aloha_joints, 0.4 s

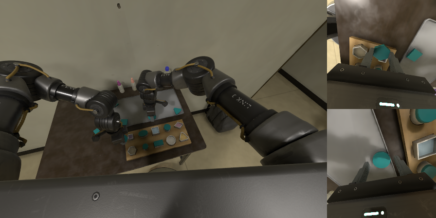R joints 81 -14 -117 59 -65 5 74, 517 50 38, -1 0 -100, -100 -5 1, 70. L joints 83 28 -116 129 -70 -23 113, 353 204 72, 1 0 -100, 96 27 1, 42. Torso joints 756. Base. Camera 121 -3 690, 56 -3 -83, -5 -100 0
[1.454, 0.491, -2.028, 2.247, -1.228, -0.402, 1.981, 0.38, 1.415, -0.240, -2.036, 1.036, -1.127, 0.085, 1.283, 0.64, 0.756, 0.000, 0.000, 0.000]

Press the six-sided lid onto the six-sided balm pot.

[1.440, 0.262, -2.120, 2.344, -1.225, -0.494, 2.249, 0.31, 1.416, -0.241, -2.034, 1.041, -1.128, 0.082, 1.287, 0.64, 0.755, 0.000, 0.000, 0.000]
